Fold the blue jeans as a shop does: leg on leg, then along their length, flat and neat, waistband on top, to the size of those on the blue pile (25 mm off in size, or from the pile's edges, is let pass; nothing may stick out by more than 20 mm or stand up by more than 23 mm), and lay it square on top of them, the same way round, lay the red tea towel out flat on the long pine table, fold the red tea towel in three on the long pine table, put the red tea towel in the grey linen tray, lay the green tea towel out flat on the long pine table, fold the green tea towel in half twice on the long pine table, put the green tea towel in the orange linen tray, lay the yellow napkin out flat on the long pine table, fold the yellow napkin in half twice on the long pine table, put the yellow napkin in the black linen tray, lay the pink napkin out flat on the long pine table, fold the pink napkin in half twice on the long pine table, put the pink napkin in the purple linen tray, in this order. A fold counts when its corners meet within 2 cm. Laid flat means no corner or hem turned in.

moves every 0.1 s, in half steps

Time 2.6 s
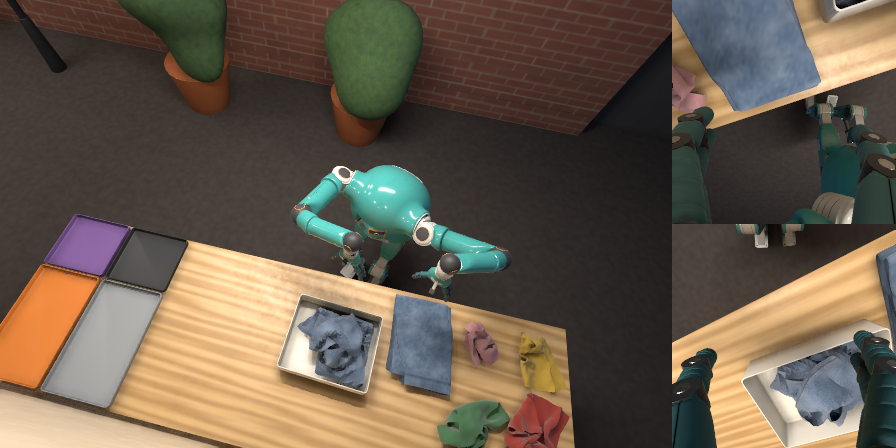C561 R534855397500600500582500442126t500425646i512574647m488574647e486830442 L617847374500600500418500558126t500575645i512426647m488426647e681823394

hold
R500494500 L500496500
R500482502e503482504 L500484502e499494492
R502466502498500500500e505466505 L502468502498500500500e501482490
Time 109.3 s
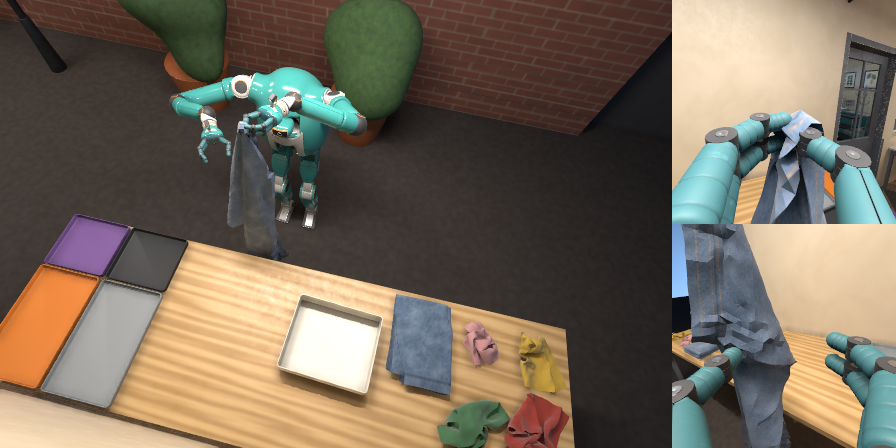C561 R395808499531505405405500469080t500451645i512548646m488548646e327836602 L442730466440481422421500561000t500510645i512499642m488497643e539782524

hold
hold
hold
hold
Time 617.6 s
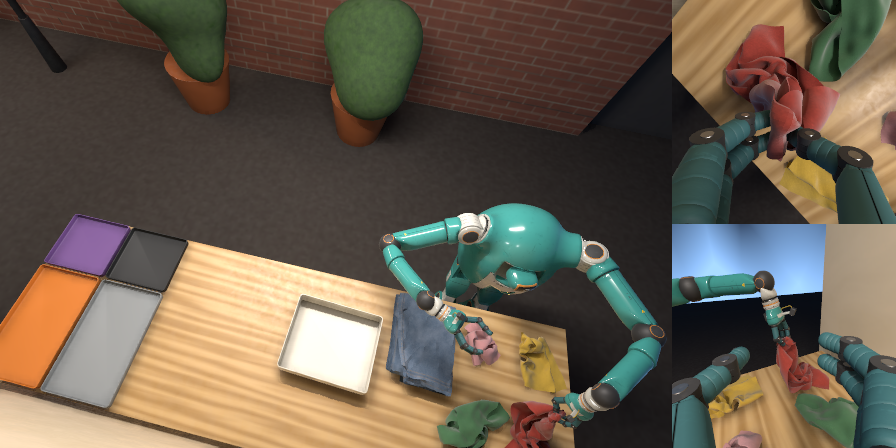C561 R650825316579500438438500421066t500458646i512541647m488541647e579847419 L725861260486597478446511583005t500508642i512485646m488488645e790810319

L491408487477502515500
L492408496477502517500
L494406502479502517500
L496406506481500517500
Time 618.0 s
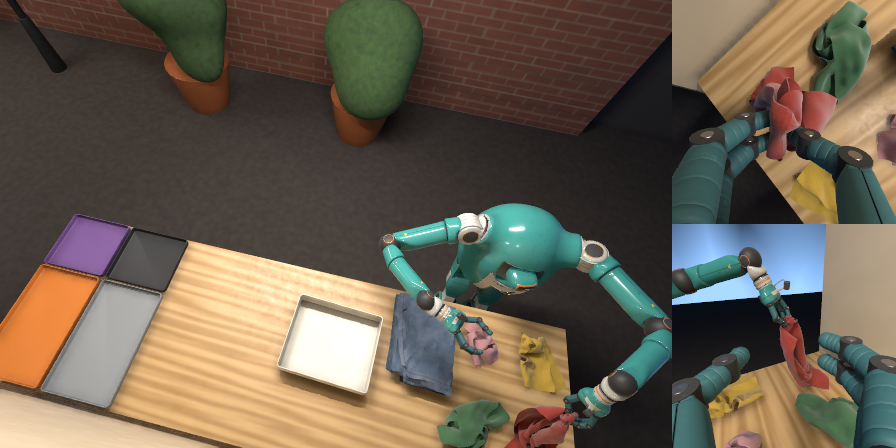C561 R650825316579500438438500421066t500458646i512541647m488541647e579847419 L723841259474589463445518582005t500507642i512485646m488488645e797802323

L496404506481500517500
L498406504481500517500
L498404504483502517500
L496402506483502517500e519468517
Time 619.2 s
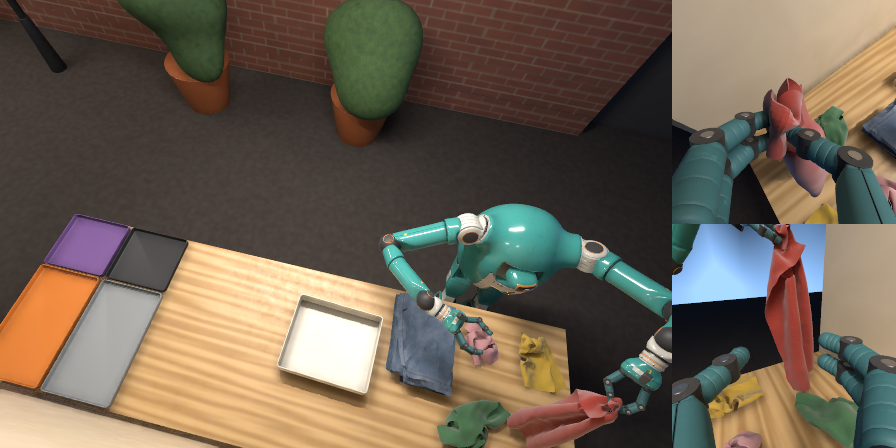C561 R650825316579500438438500421066t500458646i512541647m488541647e579847419 L717778266450559437439528574004t500507642i512485646m488488645e803784332

L487408541492500508500
L485412543492500508500e485458519
L485414543492500506500
L485416545492500506500
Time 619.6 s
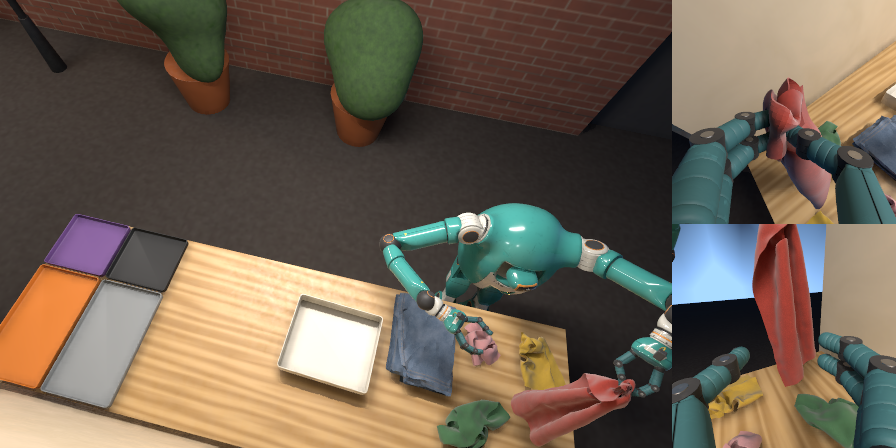C561 R650825316579500438438500421066t500458646i512541647m488541647e579847420 L714758276447553433437529572004t500507642i512485646m488488645e800775336

L485424543494500504500
L487420547
L491428548498500502500
L491440544
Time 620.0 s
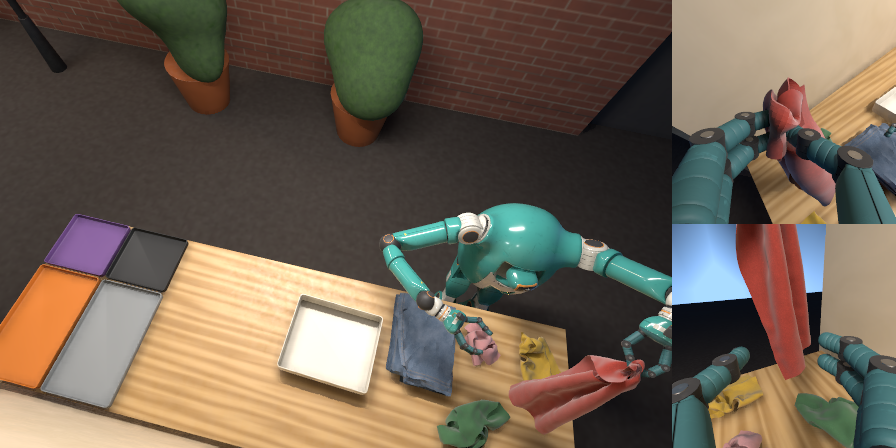C561 R650825316579500438438500421066t500458646i512541647m488541647e579847419 L711742286446550432437530572004t500507642i512485646m488488645e794767339

L492460532
L493474520
L498488508
hold
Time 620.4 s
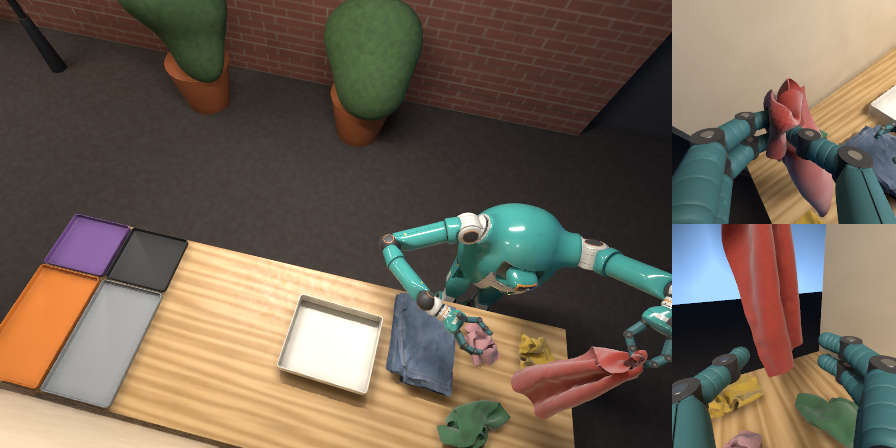C561 R650825316579500438438500421066t500458646i512541647m488541647e579847419 L710737289446550432437530572004t500507642i512485646m488488645e791763341

hold
L500500500
hold
hold
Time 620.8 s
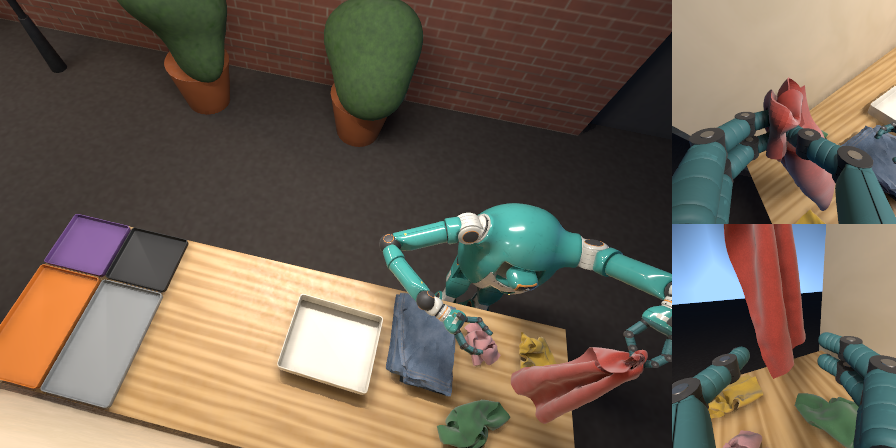C561 R650825316579500438438500421066t500458646i512541647m488541647e579847419 L710737289446550432437530572004t500507642i512485646m488488645e791763341

hold
hold
hold
hold
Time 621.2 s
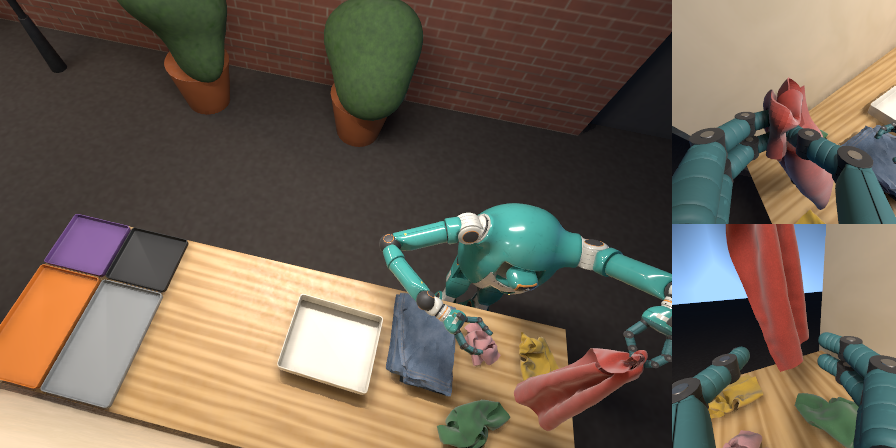C561 R650825316579500438438500421066t500458646i512541647m488541647e579847419 L710737289446550432437530572004t500507642i512485646m488488645e791763341

hold
hold
hold
hold
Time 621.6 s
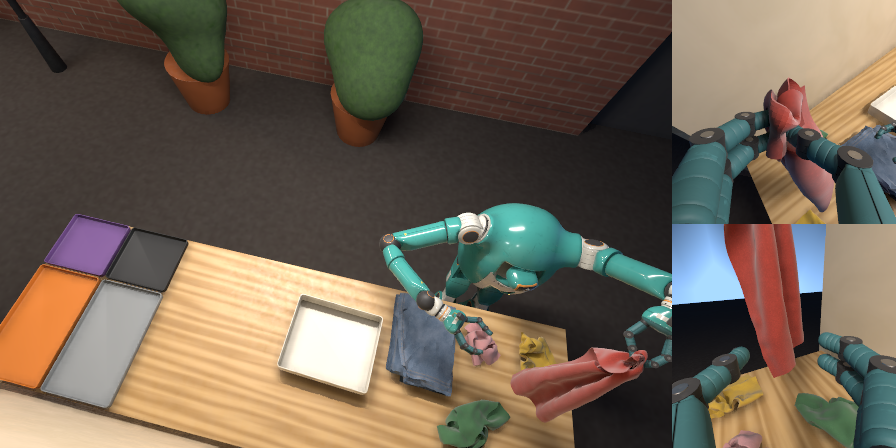C561 R650825316579500438438500421066t500458646i512541647m488541647e579847419 L710737289446550432437530572004t500507642i512485646m488488645e791763341

hold
hold
hold
hold
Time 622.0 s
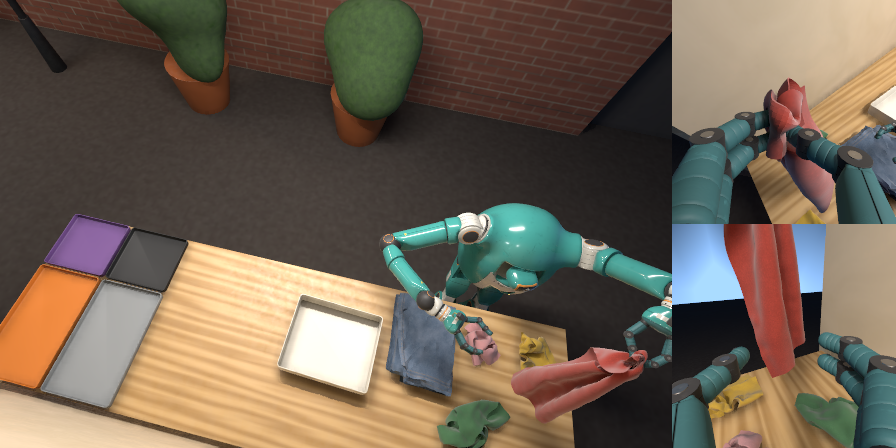C561 R650825316579500438438500421066t500458646i512541647m488541647e579847419 L710737289446550432437530572004t500507642i512485646m488488645e791763341

hold
hold
hold
hold
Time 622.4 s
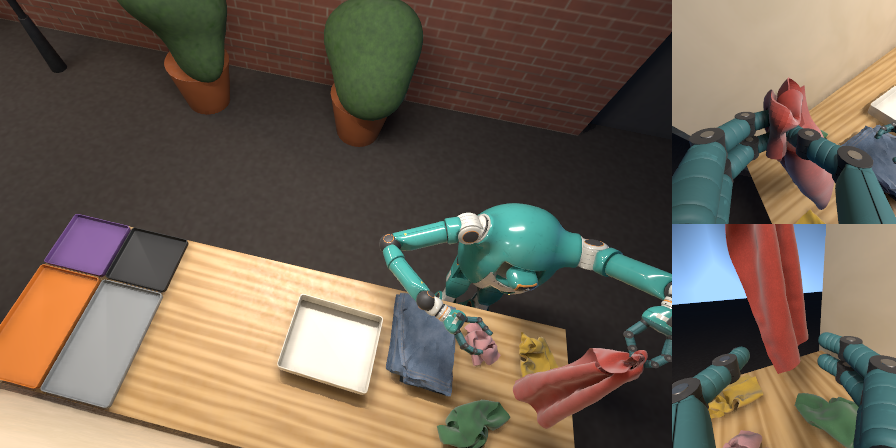C561 R650825316579500438438500421066t500458646i512541647m488541647e579847419 L710737289446550432437530572004t500507642i512485646m488488645e791763341

hold
hold
hold
hold
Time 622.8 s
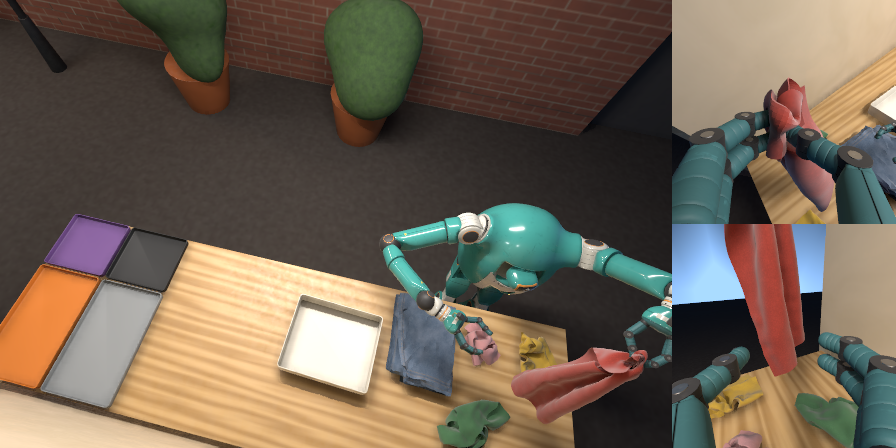C561 R650825316579500438438500421066t500458646i512541647m488541647e579847419 L710737289446550432437530572004t500507642i512485646m488488645e791763341

hold
hold
hold
hold
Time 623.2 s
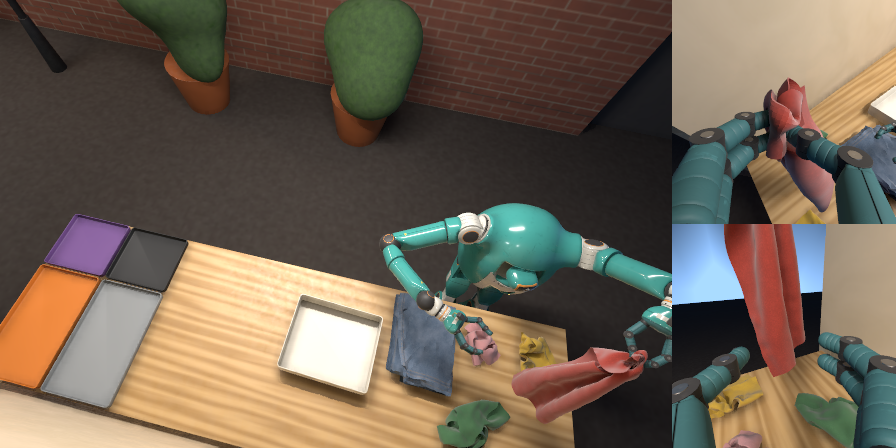C561 R650825316579500438438500421066t500458646i512541647m488541647e579847419 L710737289446550432437530572004t500507642i512485646m488488645e791763341

hold
hold
hold
hold
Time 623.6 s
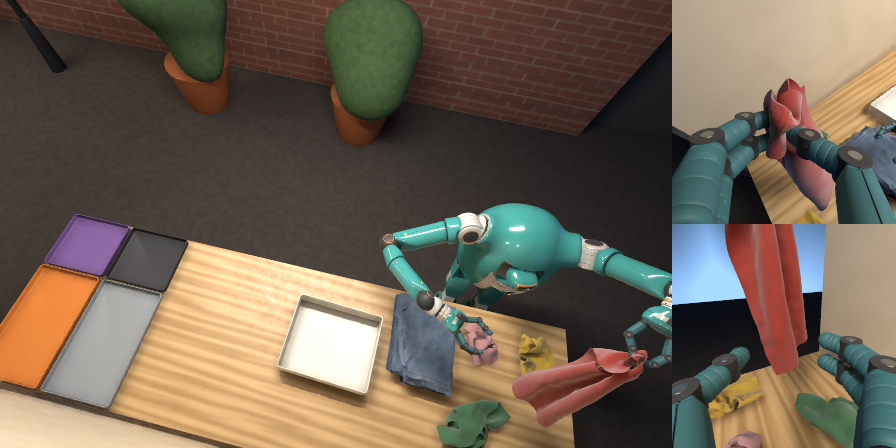C561 R650825316579500438438500421066t500458646i512541647m488541647e579847419 L710737289446550432437530572004t500507642i512485646m488488645e791763341

hold
hold
hold
hold
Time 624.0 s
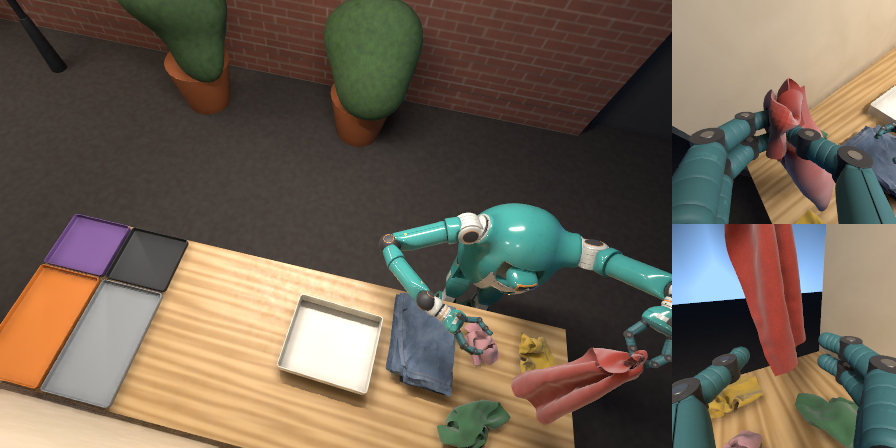C561 R650825316579500438438500421066t500458646i512541647m488541647e579847419 L710737289446550432437530572004t500507642i512485646m488488645e791763341

hold
hold
hold
hold
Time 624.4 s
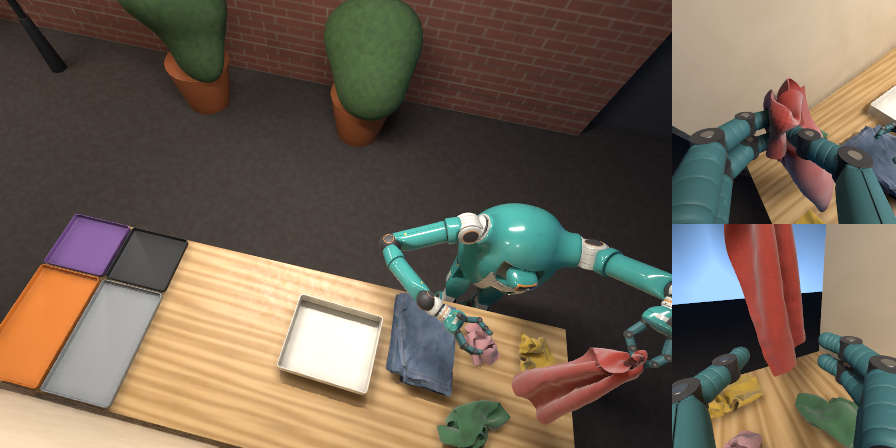C561 R650825316579500438438500421066t500458646i512541647m488541647e579847419 L710737289446550432437530572004t500507642i512485646m488488645e791763341

hold
hold
hold
hold
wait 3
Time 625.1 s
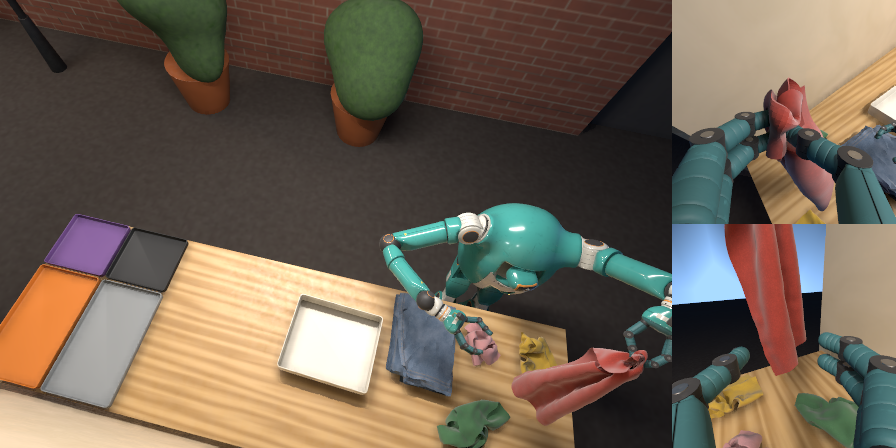C561 R650825316579500438438500421066t500458646i512541647m488541647e579847419 L710737289446550432437530572004t500507642i512485646m488488645e791763341

B500499500
B500497500
B500496500
B499495500
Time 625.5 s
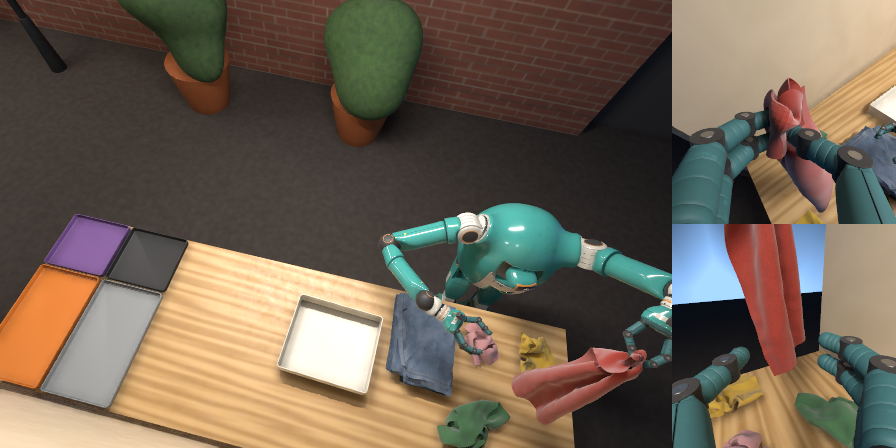C561 R649825317579500438438500421066t500458646i512541647m488541647e578847420 L709737290446550432437530572004t500507642i512485646m488488645e790763342

B499494500
B500493500
B500491500
B499490500
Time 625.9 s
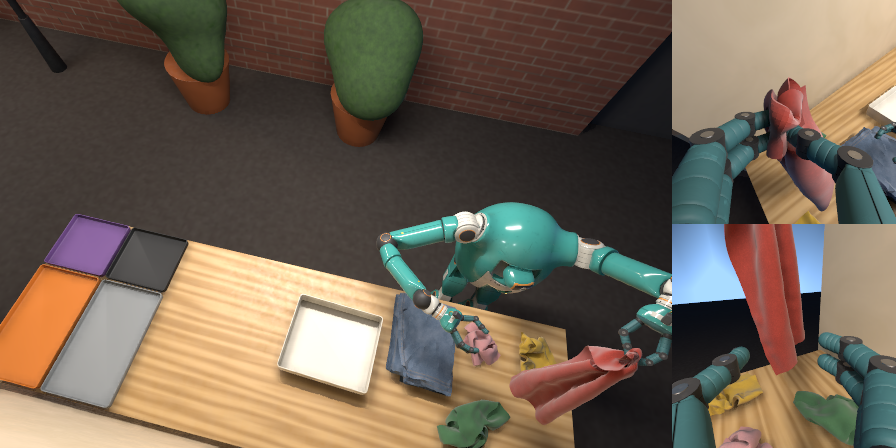C561 R646825318579500438438500421066t500458646i512541647m488541647e575847421 L707737291446550432437530572004t500507642i512485646m488488645e787763343

B499489500
B499488500
B499486500
B499485501
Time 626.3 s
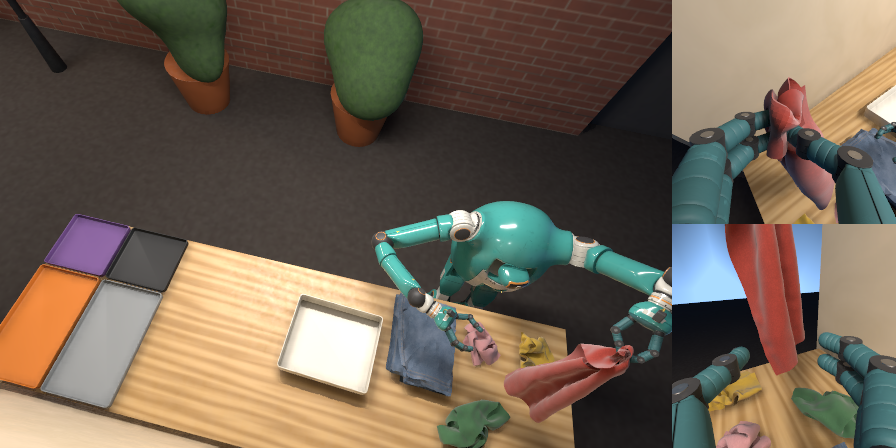C561 R641825319579500438438500421066t500458646i512541647m488541647e570847422 L702737292446550432437530572004t500507642i512485646m488488645e782763344

B499484501
B499483500
B499481500
B499480500
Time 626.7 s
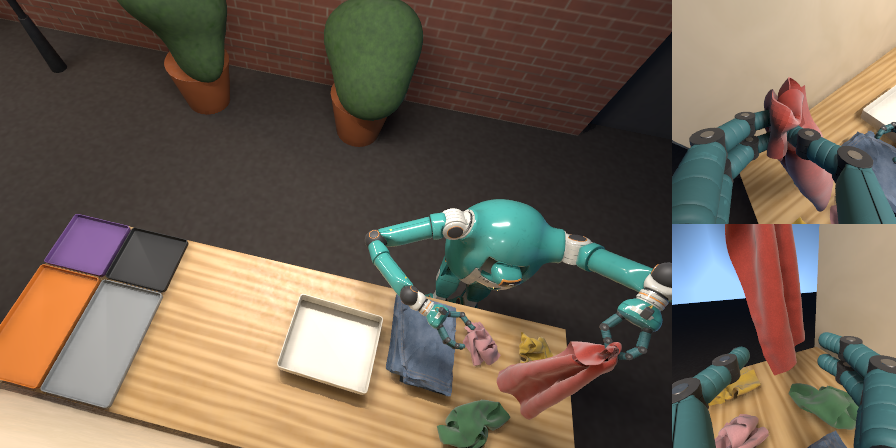C561 R634825321579500439439500421066t500458646i512541647m488541647e563847424 L695737294446550432437530572004t500507642i512485646m488488645e775763347

B498479500
B498478500
B498477501
B499476501
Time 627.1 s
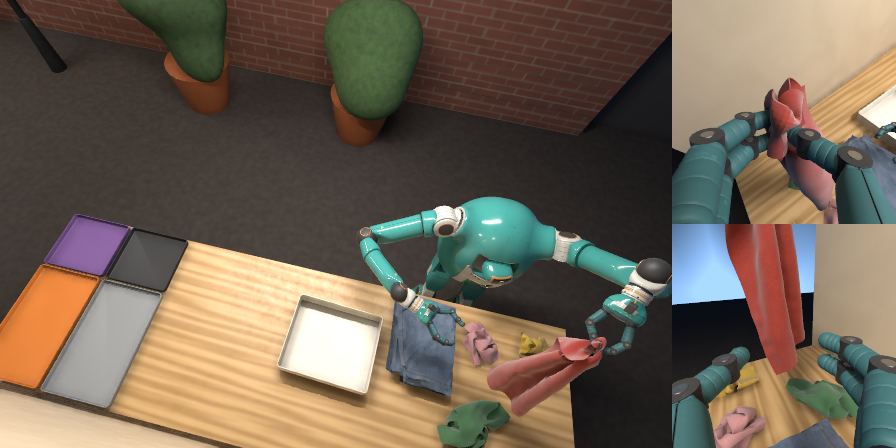C561 R625825324579500439439500421066t500458646i512541647m488541647e554847427 L685737298446550432437530571004t500507642i512485646m488488645e766763350

B499475500
B498474500
B498473500
B498472500
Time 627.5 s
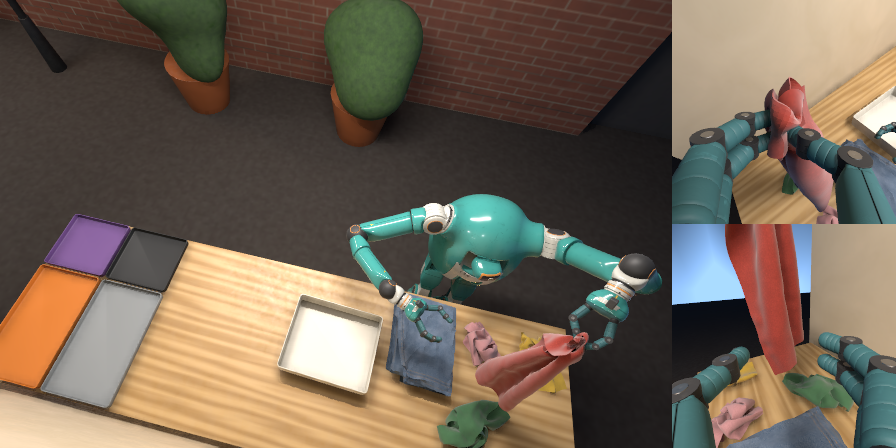C561 R614825327579500439439500421066t500458646i512541647m488541647e543847430 L675738301447550432437530571004t500507642i512485646m488488645e755763353

B498471500
B498470501
B498469501
B498468500
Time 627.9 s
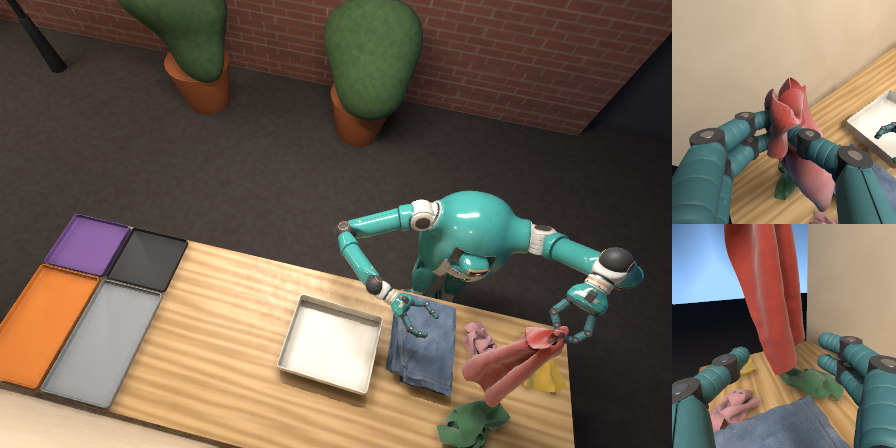C561 R602825331579500439439500421066t500458646i512541647m488541647e531847434 L662737304447550432436530571004t500507642i512485646m488488645e743763357

B498467500
B498467501
B497466501
B497465500
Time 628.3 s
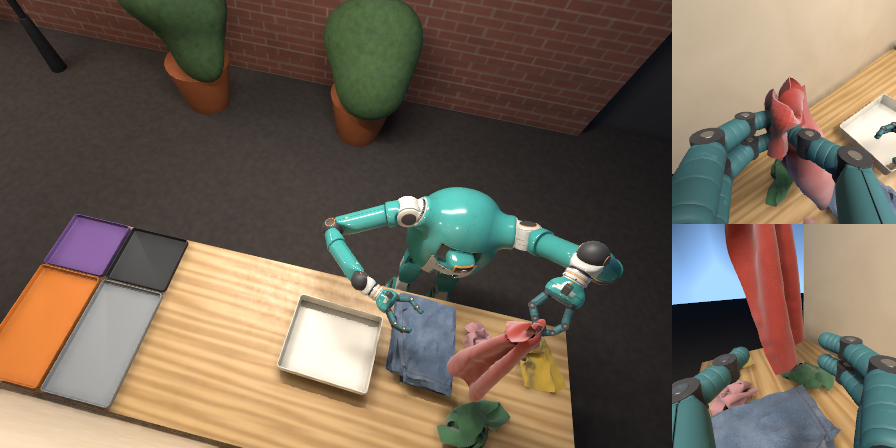C561 R588825335579500439439500421066t500458646i512541647m488541647e517847438 L649737309447550432436530571004t500507642i512485646m488488645e729763361

B497464500
B498464500
B498463501
B498463501
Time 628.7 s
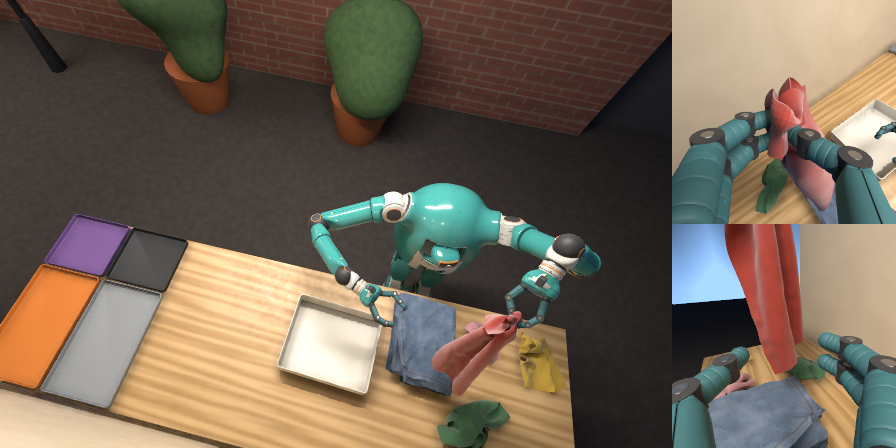C561 R573825340579500439439500421066t500458646i512541647m488541647e502847443 L634737313447550432436530571004t500507642i512485646m488488645e714763366

B497462501
B497462500
B497461500
B497461500
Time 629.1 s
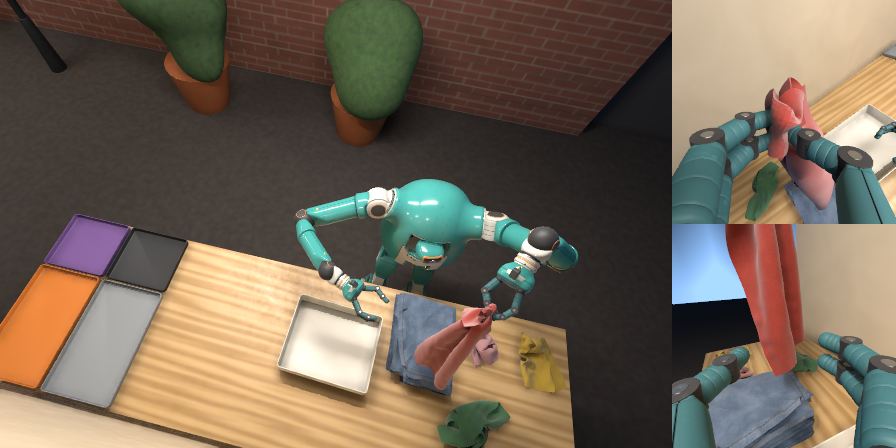C561 R557825345579500439439500421066t500458646i512541647m488541647e486847447 L618737319447550432436530571004t500507642i512485646m488488645e698763371

B497460501
B498460501
B498459500
B497459500
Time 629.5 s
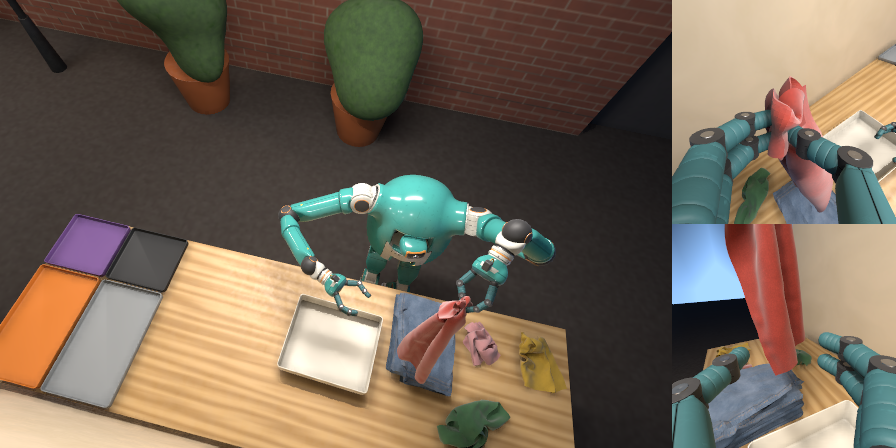C561 R541825350579500439439500421066t500458646i512541647m488541647e469847452 L601737323447550432436530571004t500507642i512485646m488488645e681763376

B497459501
B497459501
B497459500
B497459500
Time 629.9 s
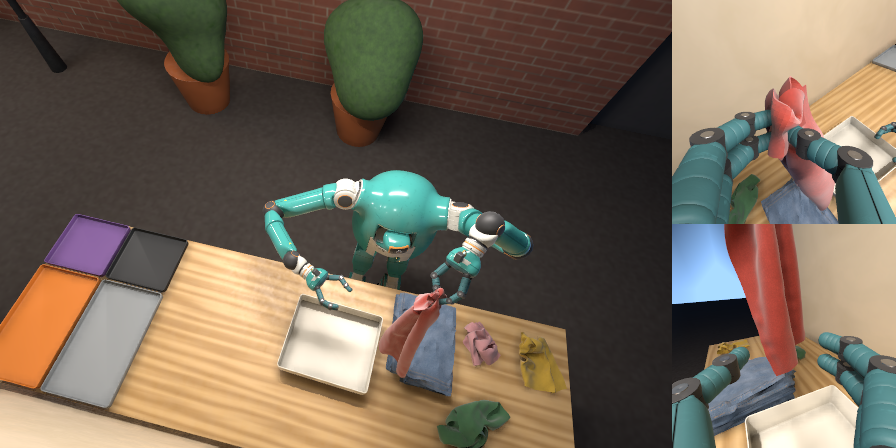C561 R523825355579500439439500421066t500458646i512541647m488541647e452847457 L584737329447550431436530571004t500507642i512485646m488488645e664763382

B497458501
B497458501
B497459500
B497459500
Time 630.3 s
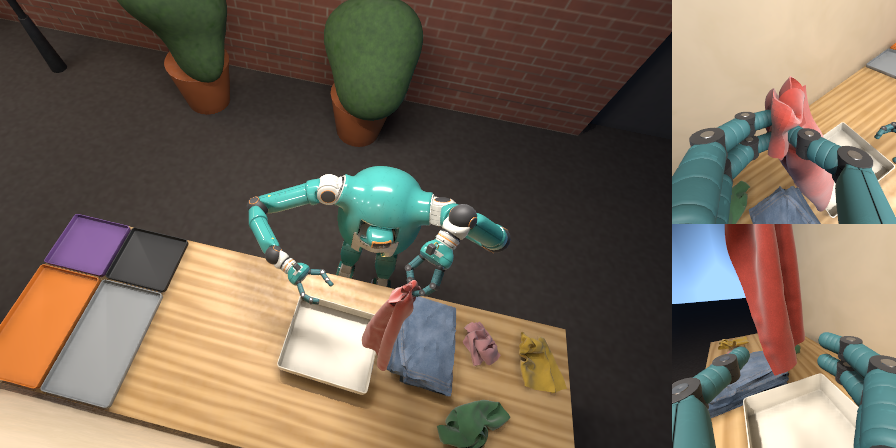C561 R506825360580500439439500420066t500458646i512541647m488541647e434847462 L567737334447550431436530571004t500507642i512485646m488488645e647763387

B498458501
B498458501
B497459500
B497460500
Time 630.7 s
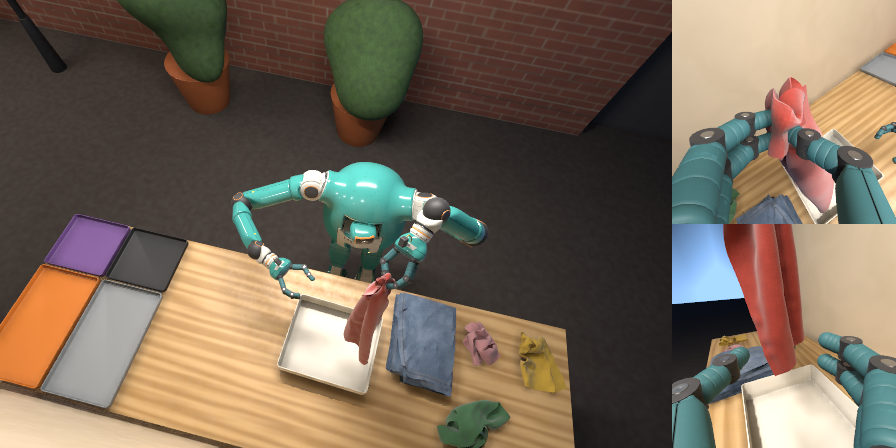C561 R489825365580500440440500420066t500458646i512541647m488541647e417847467 L549737339447550431436530571004t500507642i512485646m488488645e629763392

B497460501
B497459501
B497460500
B497460500
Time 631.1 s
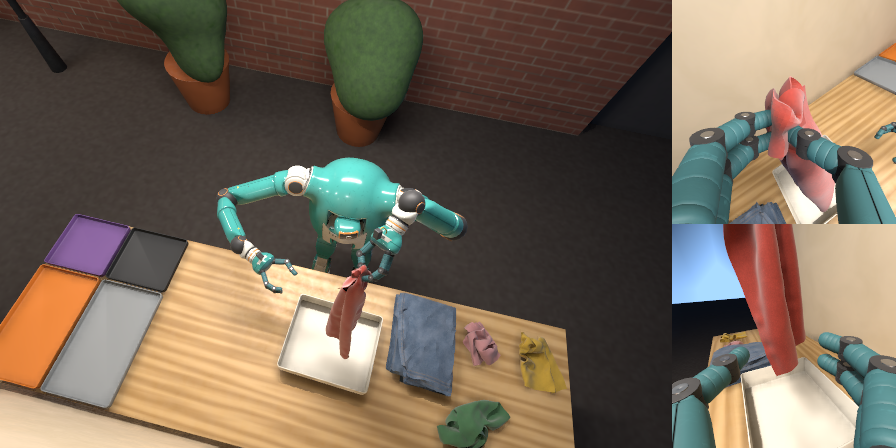C561 R472825370580500440440500420066t500458646i512541647m488541647e400847472 L533737344447550431436530571004t500507642i512485646m488488645e613763397

B498461501
B498461501
B497462500
B497462500
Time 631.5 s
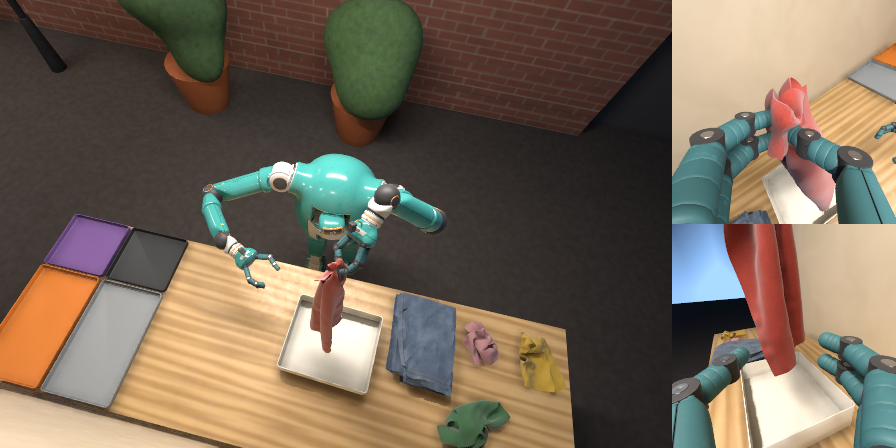C561 R456825375580500440440500420066t500458646i512541647m488541647e384847477 L517737349448550431436530571004t500507642i512485646m488488645e596763402

B498463501
B498463501
B497464500
B497465500
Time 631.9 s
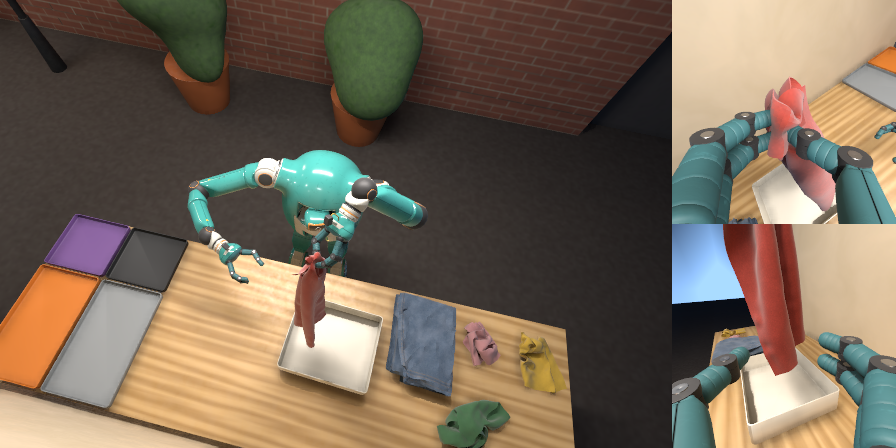C561 R441825379580500440440500420066t500458646i512541647m488541647e368847481 L502738353448550431436530570004t500507642i512485646m488488645e581763407

B498465501
B498466501
B498467500
B498468500
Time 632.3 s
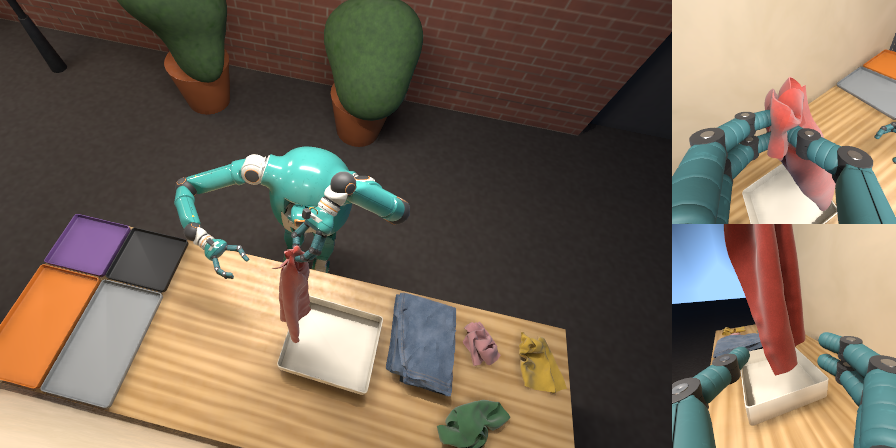C561 R426825383580500440440500420066t500458646i512541647m488541647e354847485 L487737357448550431435530570004t500507642i512485646m488488645e567763411

B498469500
B498469501
B498470501
B498471500
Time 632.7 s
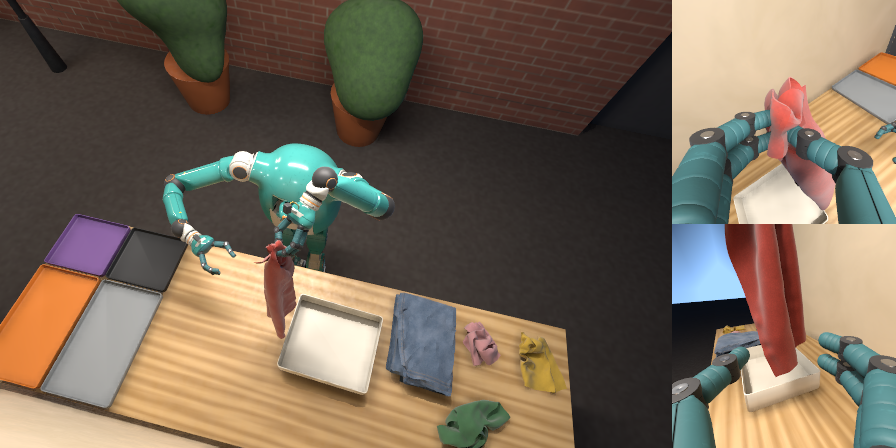C561 R414825387580500440440500420066t500458646i512541647m488541647e341847488 L475737361448550431435530570004t500507642i512485646m488488645e554763415

B498472500
B498473500
B498474500
B498475500
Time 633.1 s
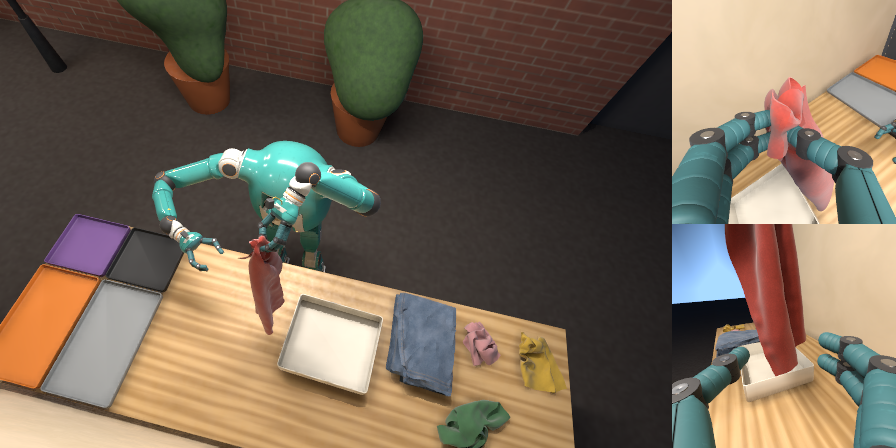C561 R402825390580500440440500420066t500458646i512541647m488541647e330847492 L463737365448550431435530570004t500507642i512485646m488488645e543763418

B498476501
B498478501
B499479500
B499480500
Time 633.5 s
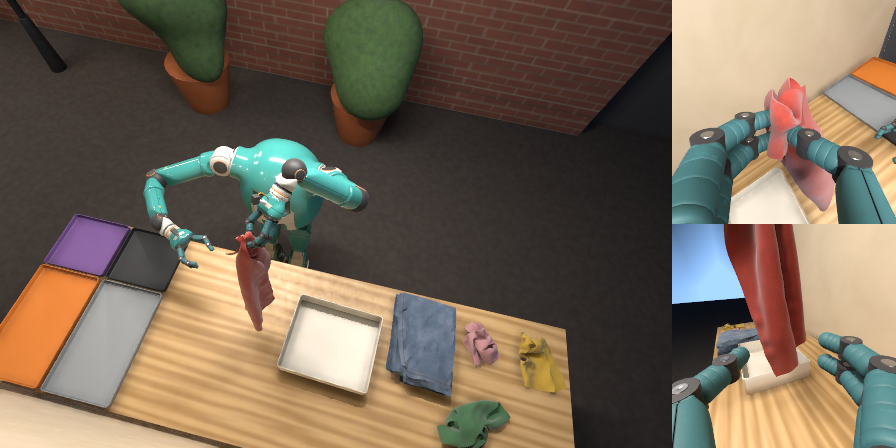C561 R393825393580500440440500420066t500458646i512541647m488541647e320847494 L454737368448550431435530570004t500507642i512485646m488488645e533763421

B499481500
B499482500
B499483500
B498484501
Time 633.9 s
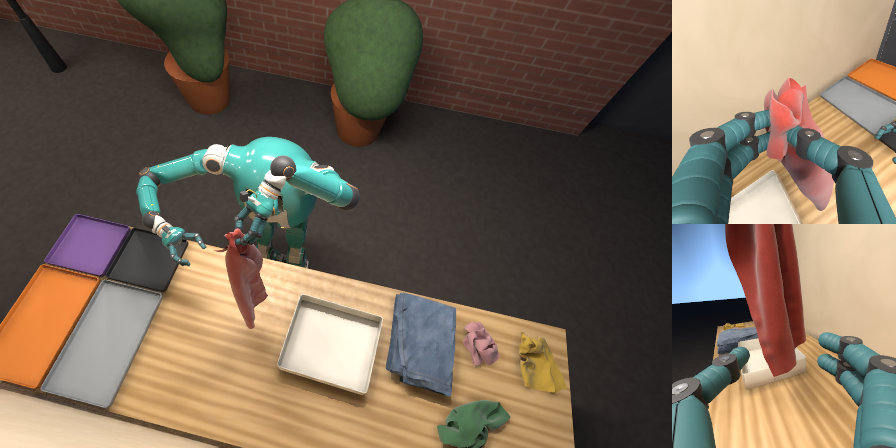C561 R385825395580500440440500420066t500458646i512541647m488541647e312847496 L446737370448550431435530570004t500507642i512485646m488488645e526763423

B499485501
B499486500
B499488500
B499489500
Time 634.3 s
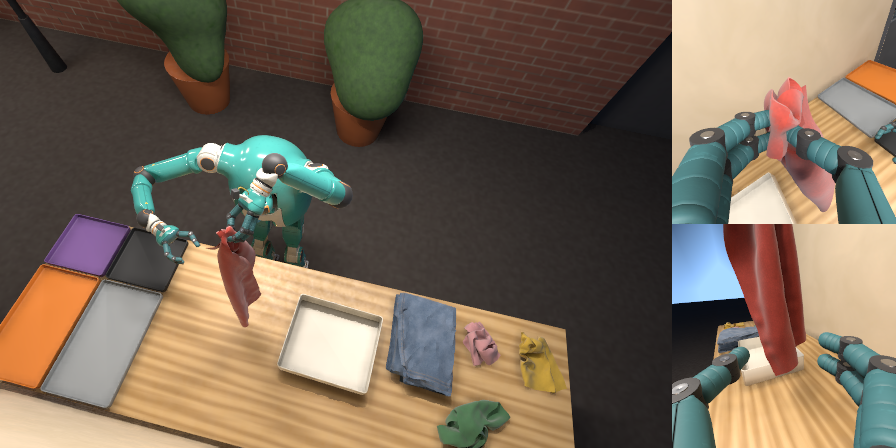C561 R380825397580500440440500420066t500458646i512541647m488541647e307847498 L440737371448550431435530570004t500507642i512485646m488488645e520763425

B500491500
B500492500
B499493500
B499494500
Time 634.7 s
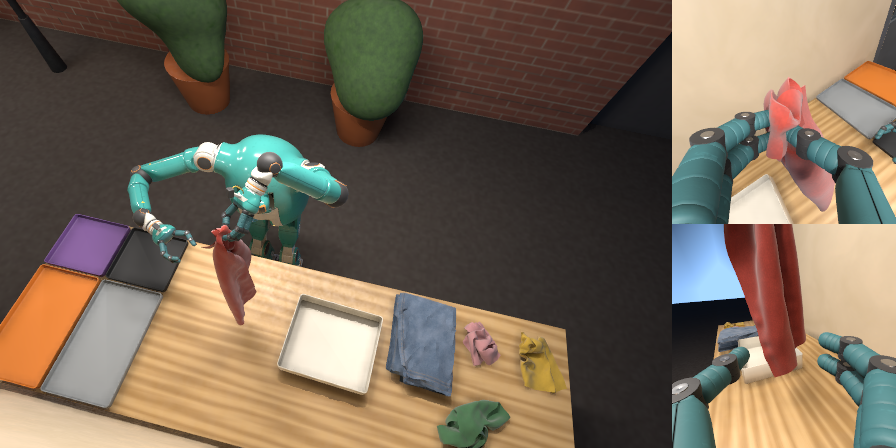C561 R376825398580500440440500420066t500458646i512541647m488541647e303847499 L437737372448550431435530570004t500507642i512485646m488488645e516763426

B500495500
hold
B500498500
hold
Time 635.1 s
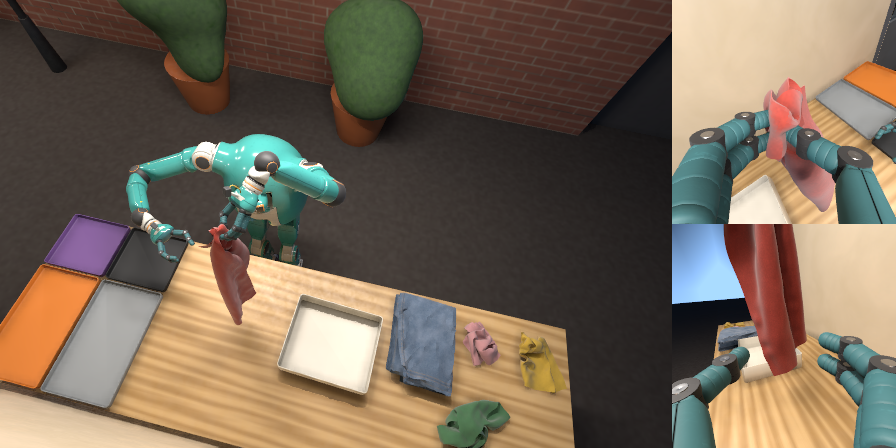C561 R375825398580500440440500420066t500458646i512541647m488541647e302847499 L436737373448550431435530570004t500507642i512485646m488488645e515763427

hold
hold
hold
hold
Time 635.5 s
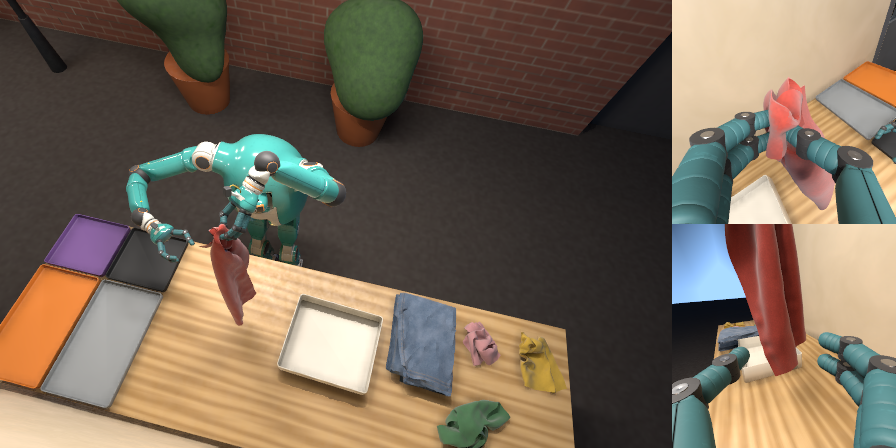C561 R375825398580500440440500420066t500458646i512541647m488541647e301847499 L436737373448550431435530570004t500507642i512485646m488488645e515763427

hold
hold
L500500500
hold
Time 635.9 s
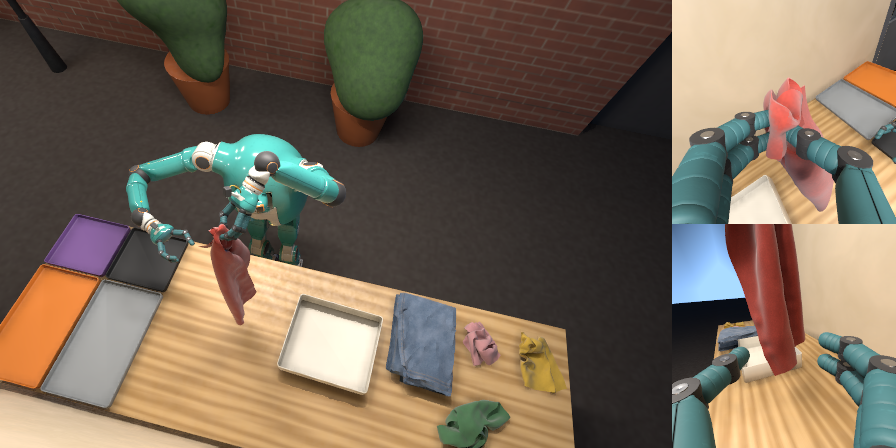C561 R375825398580500440440500420066t500458646i512541647m488541647e301847499 L436737373448550431435530570004t500507642i512485646m488488645e515763427

hold
hold
hold
R500502500 L498500500
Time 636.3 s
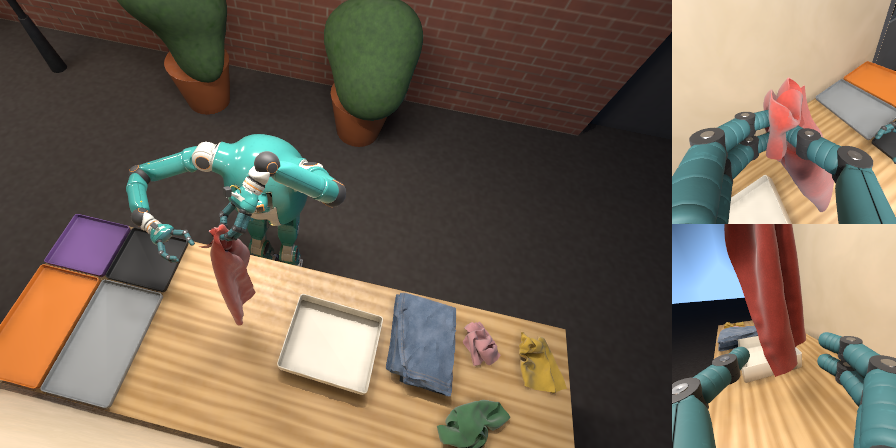C561 R375825398580500440440500420066t500458646i512541647m488541647e301847499 L436737373448550431435530570004t500507642i512485646m488488645e515763427

R500508498502504502500 L492500499498496500500
R500518496504508502500 L482502496496490502500
R499532492506514504500 L472502496494484501500
R499544486507518507500 L464504493494480503500
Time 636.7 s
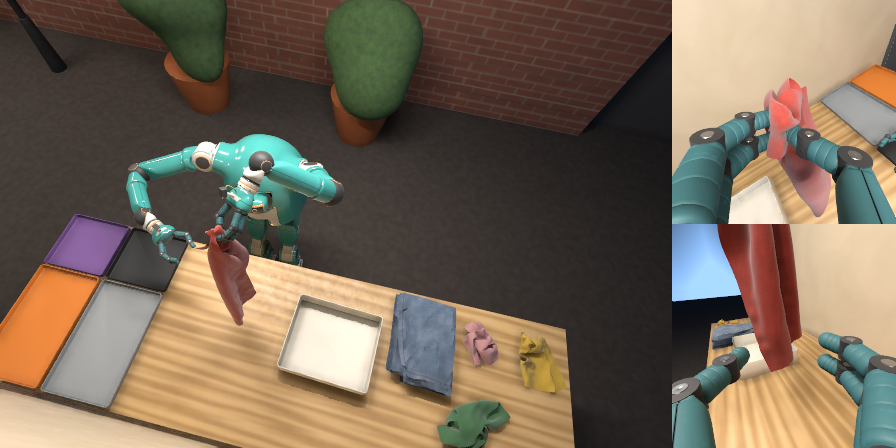C561 R375829397577503436436501423066t500458646i512541647m488541647e301844501 L432738372453548426430531565004t500507642i512484646m488488645e512762427

R501546484509520509500 L461504491492478503500
R505542484509520509500 L463504489492478503500
R503536488507518507500 L469504491494482503500i500519492
R503530492506514504500 L475504492496486502500
